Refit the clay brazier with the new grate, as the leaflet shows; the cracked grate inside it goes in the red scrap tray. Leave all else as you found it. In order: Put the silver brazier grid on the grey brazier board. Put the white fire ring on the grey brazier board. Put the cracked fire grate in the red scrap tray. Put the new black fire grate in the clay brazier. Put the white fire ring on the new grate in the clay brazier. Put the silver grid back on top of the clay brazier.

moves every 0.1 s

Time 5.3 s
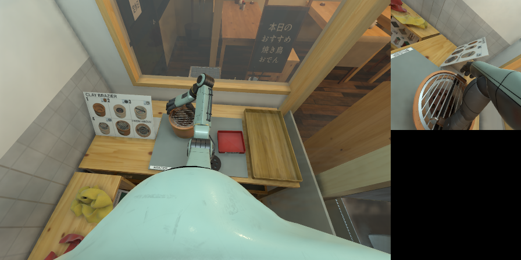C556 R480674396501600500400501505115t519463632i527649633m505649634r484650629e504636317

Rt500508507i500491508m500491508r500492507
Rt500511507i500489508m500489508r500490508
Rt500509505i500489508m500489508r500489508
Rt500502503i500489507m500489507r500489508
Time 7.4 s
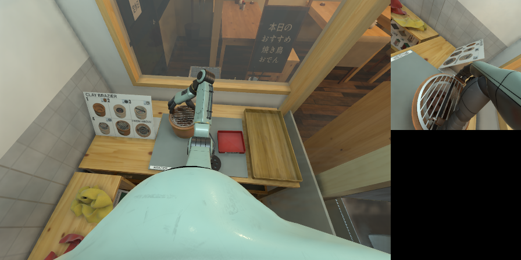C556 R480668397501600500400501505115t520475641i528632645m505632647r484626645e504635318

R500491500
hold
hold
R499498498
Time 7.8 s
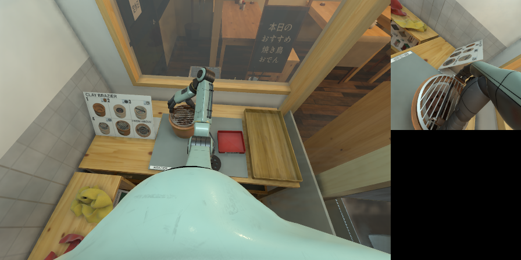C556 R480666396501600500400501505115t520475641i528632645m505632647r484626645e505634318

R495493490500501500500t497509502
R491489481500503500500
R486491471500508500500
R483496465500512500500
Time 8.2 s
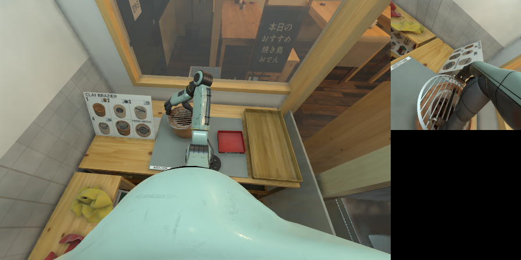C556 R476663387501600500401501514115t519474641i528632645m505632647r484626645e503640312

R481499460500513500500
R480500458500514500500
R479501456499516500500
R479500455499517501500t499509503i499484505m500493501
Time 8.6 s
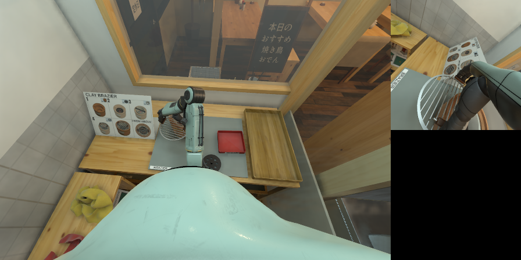C556 R467663368501600501407501537115t519474641i528632645m505632647r484626645e499653293

R479503455499516501500
R479510457499516500500
R483522464499516500500
R488535476500516500500
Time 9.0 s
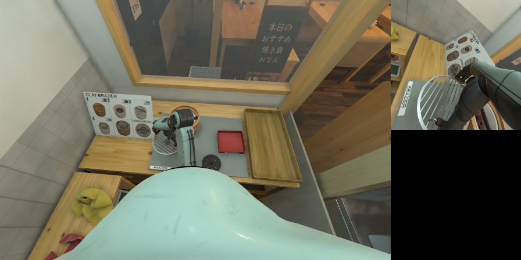C556 R459670351501600500419500559115t520474641i528632646m505632647r484626645e496661270

R493545485500516500500
R497549491500516501500
R499549495500514500500t499508502
R499548498501511500500
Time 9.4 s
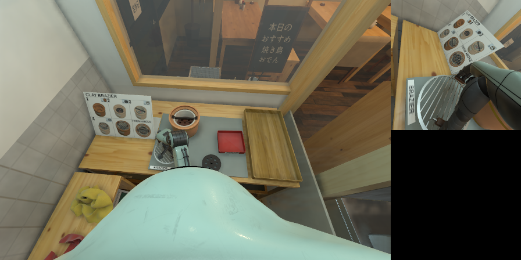C556 R457691347501600499435501576115t520474640i528631646m505632647r484626646e498664251

R499543499501507500500
R500532500
R500520501
R500511501
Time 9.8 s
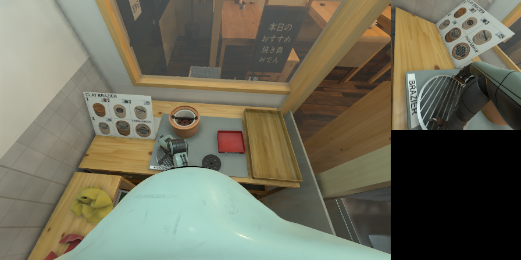C556 R457704347501600500438501579115t520474640i528631646m505632647r484626646e499664244

R500506500
hold
hold
Rt498507503i499488504m500495501r500499500
R500501500t499502501i500496501m500498500
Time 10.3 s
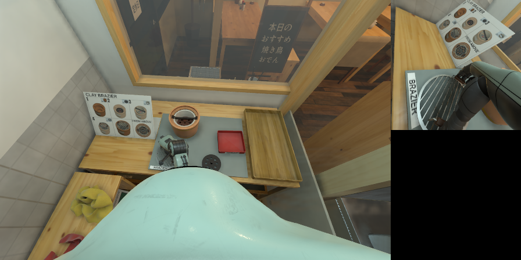C556 R457705347500600501438499579115t520473640i527631646m505632647r484626646e500664244

R500500500t500500499i500501500m500501500r500501500
Rt500500499i500501499m500501499
R500500500t500499499m500501499r500501499
Rt502498499i500500499m500501499r500501499
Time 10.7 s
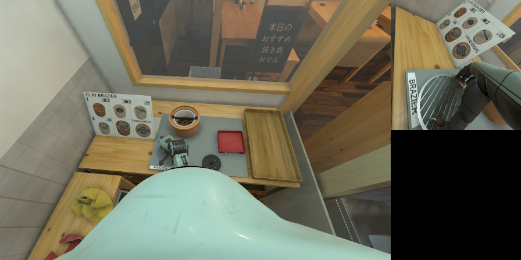C556 R457705347500600501438500579115t520472639i527633644m505633646r484627645e500664244

Rt500497498i500503498m500503498r500503498
Rt499495496i500509494m500508494r500509495
Rt498493495i500511492m500510492r500511493
Rt499494494i500511491m500510492r500518487
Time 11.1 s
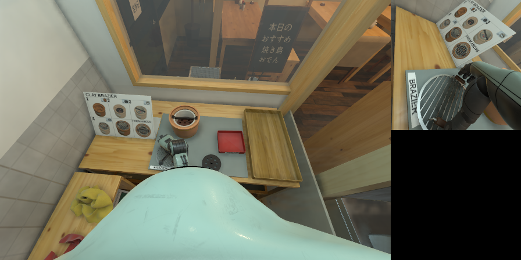C556 R457705347501600500438500579115t519466636i528641639m505641640r484635640e500664244

R500495500t500494493i500509492m500510492r500512490
R500486500t500498496r500508493
R500480500t500500499r500505496
R500478500
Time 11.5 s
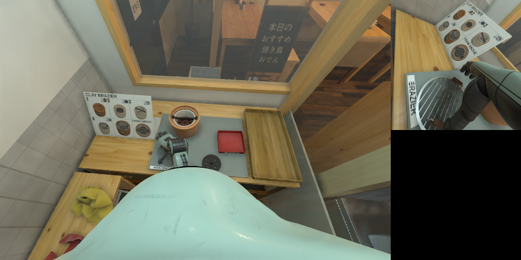C556 R457700347501600500438500579115t519461629i528650631m505651632r484648629e499664245

R500481500
R500489500
R500495500
hold
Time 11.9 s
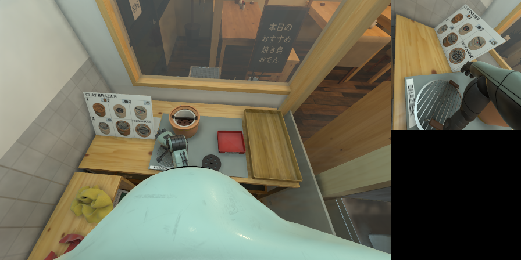C556 R457694347501600500438500579115t519462630i528650631m505651632r484651628e499664247

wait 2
Rt500501501i500499501
Rt500505505i501494507m501497503r500492504
Rt503512511i502487512m502489509r499455509
Rt500518514i503481514m502481514r501412486
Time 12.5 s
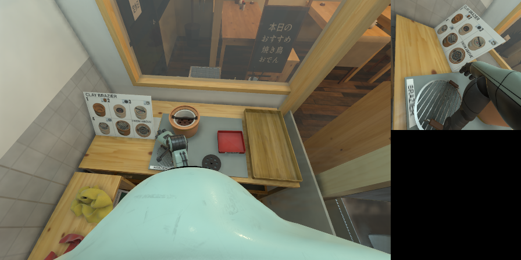C556 R457694347501600500438500579115t520467635i529645638m506647636r483634634e499664247

Rt497518511i502481511m502486511r503414453
Rt500513506m501486508r504451446
Rt500507503i500494503
Rt501503501
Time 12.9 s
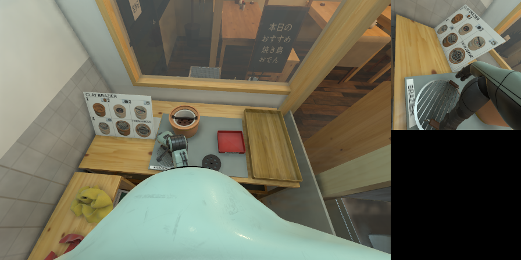C556 R457694347501600500438500579115t520486647i531626649m508628649r487549583e499664247

Rr500500497
hold
Rr500500499
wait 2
R502489506500502500500t500507502i500496501m500497501
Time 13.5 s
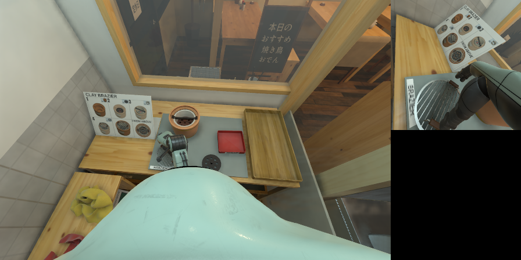C556 R457694347501600500438501579115t519487647i531625649m508626649r487549580e499664247

R505477512500505500500t500511502i500492501m500493501
R508467518500510500500t500513501i500490500m500490500
R511462523500514500500t500511500i500490500m500489500
R514464529500516500500t500509500i500491500m500490500
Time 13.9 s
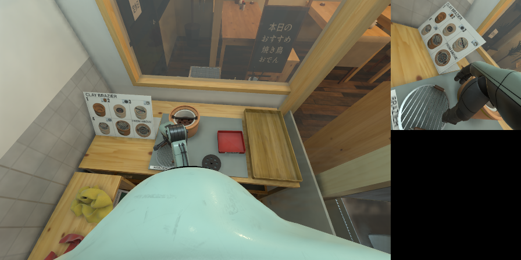C556 R461679356500600501453500588091t520503649i530612650m508614650r487549580e497663256

R516470534500517500500t500509500i500490500m500490500
R518480539500517500500t500510500i500490500m500489500
R520489542500517499500t500510500i500490500m500489500
R521495543500517499500t500509500i500490500m500489500
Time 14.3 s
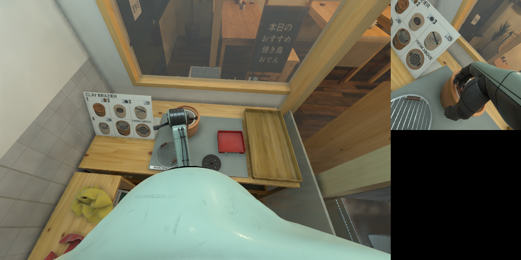C556 R470671373500600500477500597066t520514649i530599650m508600650r487549580e494661272

R521497544501517500500t500509500i500489500m500490500
R521499544501517500500t500509500i500489500m501489500
R521500542501515499500t500509500i500489500m501489500
R517503535501511499500t500509500i500494500m500489500
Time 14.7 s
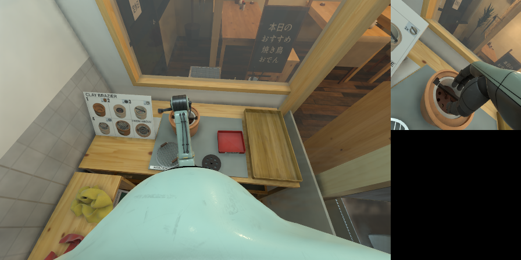C556 R479670392500600499501501600041t520526649i530585650m509586650r487549580e493656287

R512506525501506499500t500503500i500495500m500495500
R506507513t500504500i500497500m500497500
R502507504t500503499m500498499
Rt500509498i500495499m500495499r500500498
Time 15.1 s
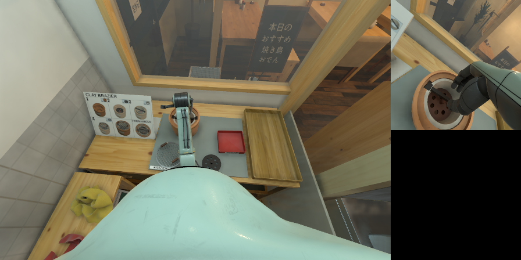C556 R481673397501600499505500600031t520531649i530581650m508581649r487549580e493654291

R499502499501500500500t500501500i500499500m500499500r499500500
Rr500500501
R500500500r500500501
R500501500t500501500i500498500m500499500
R500510500i500499500m499500500
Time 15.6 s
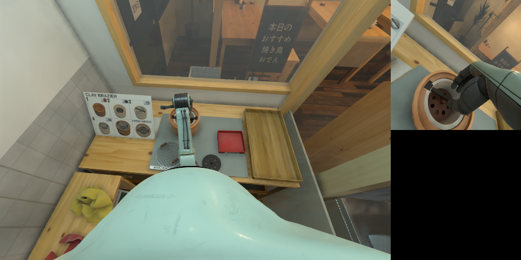C556 R481673397500600500505500600029t519532649i530580650m508580650r487549580e493654290

R500520500t500506499i500497499m500497499r500500499
R500522500t500502500i500498500m500499500r500499500
R500519500t500502500i500499500r500499500
R500513500t501508498i500496499m500497499r500500498
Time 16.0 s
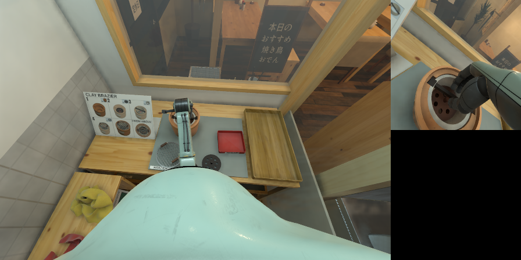C556 R481682398501600500505500600023t520535649i530577650m508578649r487548580e494655287

R500507500t500499500i501500500m500501500r500501500
R500503500t500505499i500497500m500498500r500501499
Rt499496501i500501501m500500501r500500501
Rt500501500i500499500m500499500
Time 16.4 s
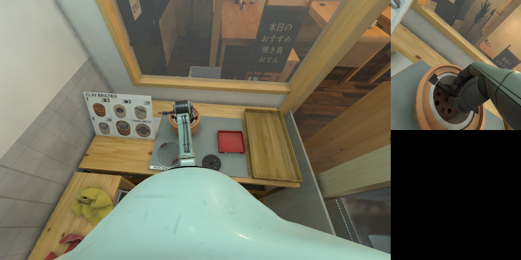C556 R481684398501600500505500600019t520538648i531575650m508577650r487548579e494656287

Rt500497501i500502500
Rt500499501i500498500m500499500
Rt500503500i500496500m500496500
Rt500505500i500495500
Rt500505500i500495500m500496500
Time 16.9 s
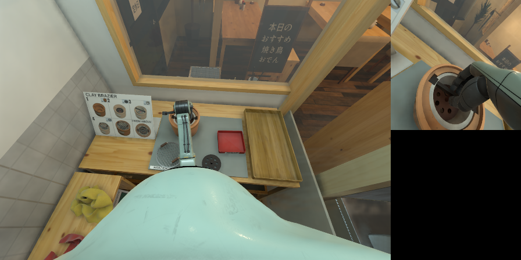C556 R481684398500600500505500600013t520540649i531571650m508573649r487548579e494656287

Rt500504500i500495500m500496500
Rt500499500i500495500m500496500
Ri500495500m500496500
Ri500500499m500496501
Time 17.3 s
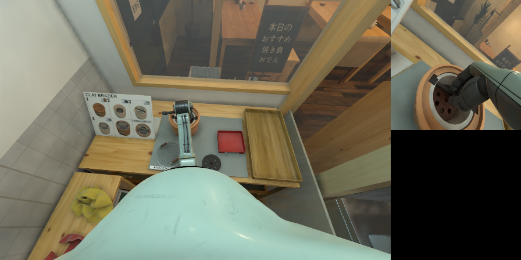C556 R481684398500600500505500600009t520540649i531567651m508568650r487548579e494656287

Rm500495500
Rt500501500i499498500m500500499
Rt501511497i499492499m500496497r500500499
Rt502521493i498488496m499492495r500500496
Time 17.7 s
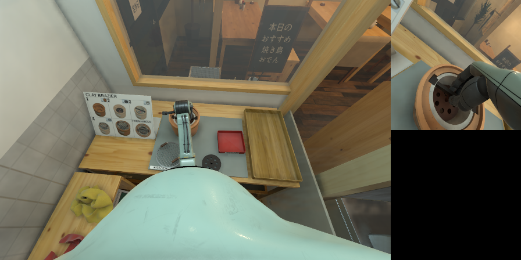C556 R481684398500600500505500600006t520542648i531566651m508567649r487548579e494656287

Rt503526490i497485494m499488494
Rr500500496
Rr500500497
Rr500500497
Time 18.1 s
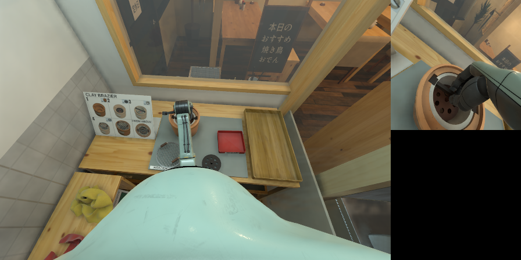C556 R481684398500600500505500600004t520543648i531566650m508566649r487548573e494656287

Rr500501497
R500497500
R500488500r500501497
R500477500
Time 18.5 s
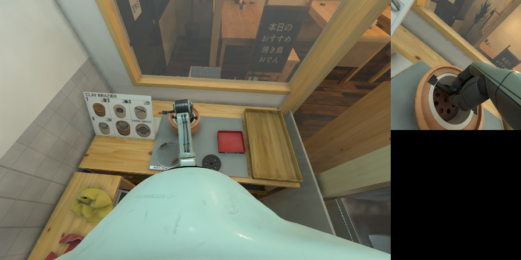C556 R481681397500600500505500600004t520543648i531566650m509566649r487550570e494656287

R500470500r500501497
R500466499
R500466500
R501467500r500501499
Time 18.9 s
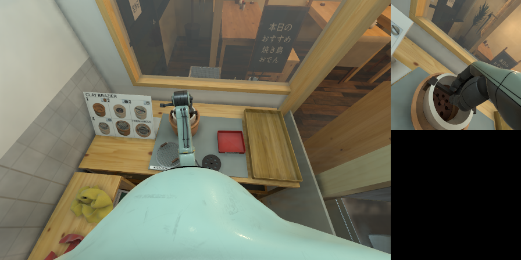C556 R481668397500600501505499600004t520543648i531565650m509566649r486550568e493653292

R504466501
R509466503
R525476507
R542489511499499500500
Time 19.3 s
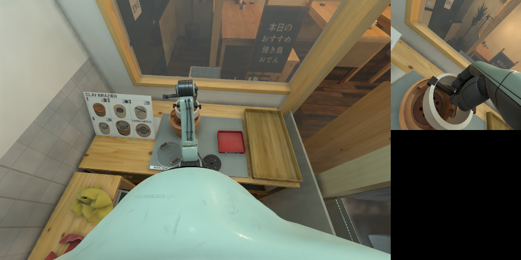C556 R489657400501600500504500600004t520543648i531565650m509566649r486551567e495650299

R551498514499498500500
R551500514500498501500
R550501513501498500500
R550502513
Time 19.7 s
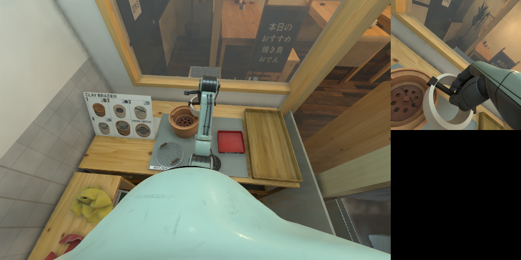C556 R511658406500600500501500600004t520543648i531565650m509566649r486551567e505647303

R549505513500499500500
R545511512500498500500
R533525509
R519540505501499499500
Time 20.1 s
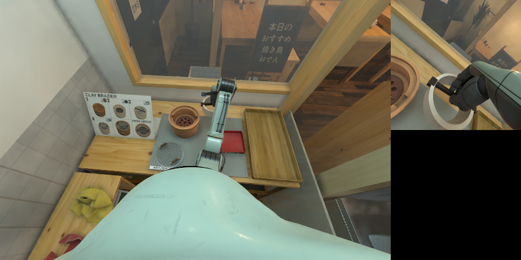C556 R528667411500600499499501600004t520543648i531565650m509566649r486551567e513644306

R507548501501498499500
R500550499501498500500
R498551499501499500500
R499549499
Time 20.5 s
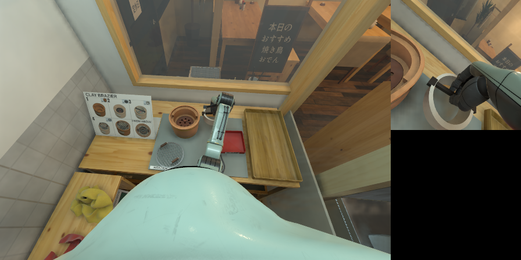C556 R530690412500600499496501600004t520543648i531565650m509566649r486551567e514647301

R499539499501499500500
R498527499
R498516499
R498508499
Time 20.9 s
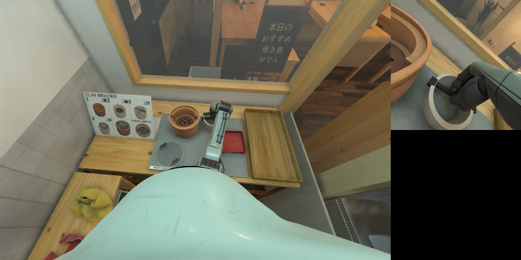C556 R529701411500600500495500600004t520543648i531565650m509566649r486551567e513649299

hold
R499499500
Ri496485494m499489495
hold
R500500500t502519494i498489496m499492497
R500499500t501507498i500496499m499497499
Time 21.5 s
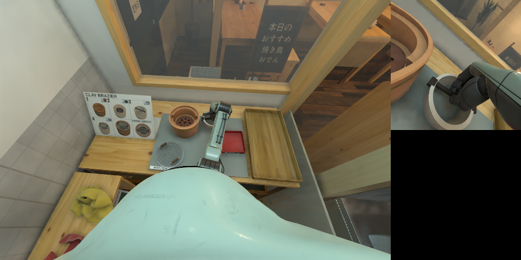C556 R529701412500600501495499600004t519542648i530565650m509566649r486551567e513649299

Rt501500500i501501500m500501500
Rt500500499
Rt500500499i500501499m500501499
Rt500500499i500501500m500501500
Rt500498500i500503500m500503500
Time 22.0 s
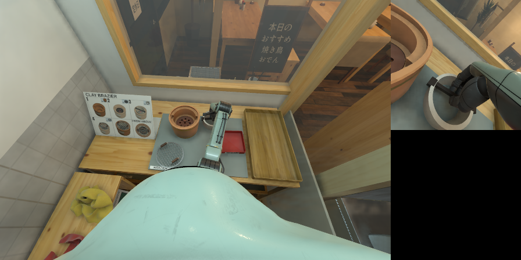C556 R529701412500600500495500600009t520540648i531567650m509568649r486551567e513649299

Rt500494500i500508500m500507500r500499504
Rt500491501i500512500m500510500r500497507
R500495499t500490501i500512500m500511501r500498509
R500483499t500494501r500499507
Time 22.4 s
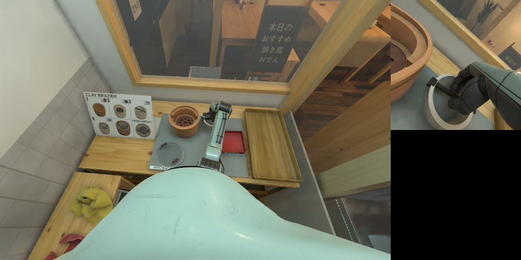C556 R529700412500600500495500600029t519531649i531579650m509579650r487549574e513649299

R498470499t500499500r500500505
R492459498
R485453496r500500502
R478454494
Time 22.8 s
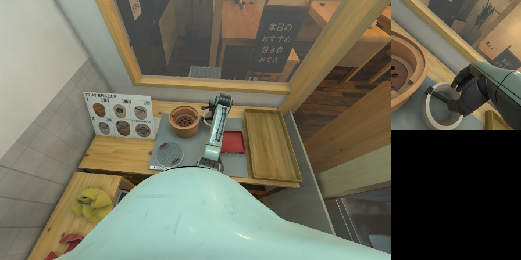C556 R526684411500600501495499600033t520530649i531582650m509582650r487549579e512648299

R471461492499500500500
R461474489
R453486487
R449493486
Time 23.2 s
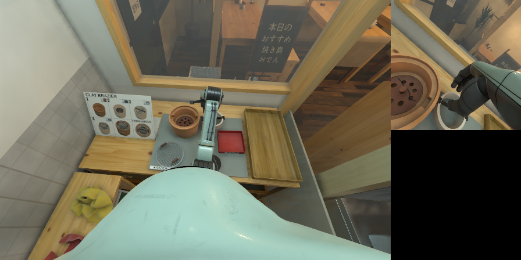C556 R510671406500600501496499600033t520530649i531582650m509582650r487549580e505650298

R449497485
R450499485
R453502486
R462504490
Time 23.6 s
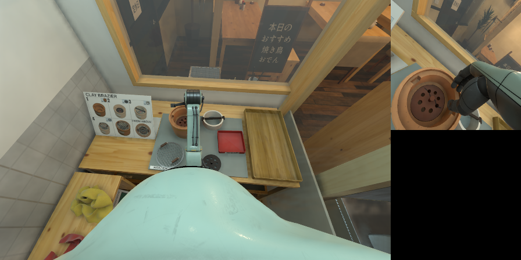C556 R488670399501600501496499600033t520530649i531582650m509582650r487549580e497653293

R474506493
R488507497
R497506499
hold
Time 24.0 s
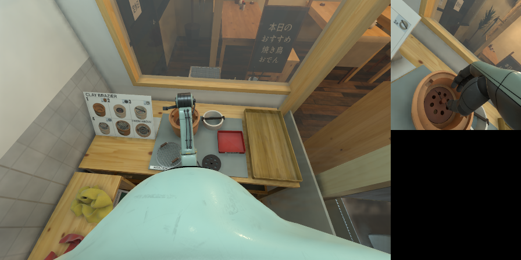C556 R481673397500600500496500600033t520530649i531582650m509582650r487549580e495654291

hold
hold
R500510500t500501500i500498500m499498500
R499522500t500502499m499498499
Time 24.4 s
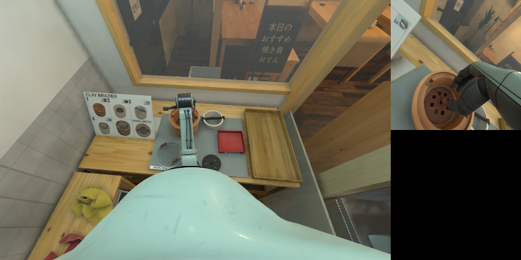C556 R481675397500600500495500600033t520530649i531582650m508582650r487549580e495654290

R499532500t500507499i499496499m500496499r500500498
R500535500t500501500i499499500m500499500r500499500
R500530500t500503499i499497499m500498499r500500499
R500522500t500498500i500501500m500501500r500500501
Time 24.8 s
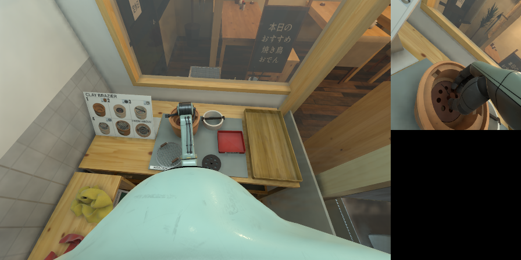C556 R481689397500600500495500600026t520534648i530579650m508579650r487548579e495656286

R500513500
R500507499t500498501
hold
hold
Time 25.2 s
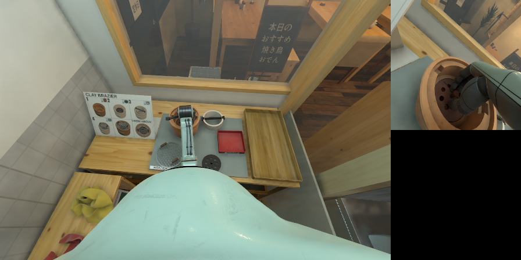C556 R481693397500600500495500600028t520532648i530580650m508580649r487548580e495657284

hold
hold
Rt500503500i500498500m500497500
Rt500505500i500496500m500496500
Rm500496500
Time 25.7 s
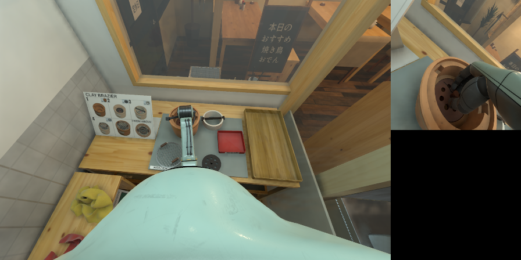C556 R481693397500600500495500600022t520536649i530577650m508576650r487548580e495657284

Rt500504500i500496500m500496500
Rt500504500i500496500m500496500
Ri500496500m500496500
Rt500504500i500496500m500496500
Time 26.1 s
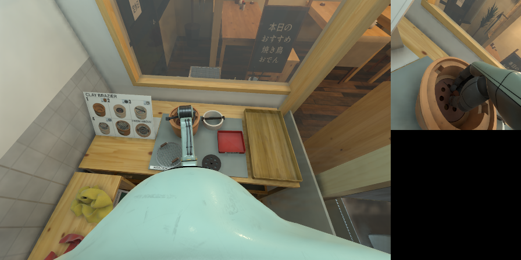C556 R481693397500600500495500600013t520540649i530572650m508572650r487548580e495657284

Rt500504500i500496500m500496500
Rt500499500i500496500m500495500
Ri500496500m500495500
Ri500496500m500495500
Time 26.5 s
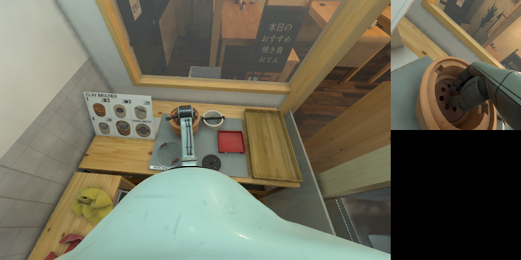C556 R481693397500600500495500600008t520540649i530567650m508566650r487548580e495657284

Ri500495500m500495500
Ri500495500m500501500
Rt500504499i500499499m500499499
Rt500509498i499498498m500497498r500500498
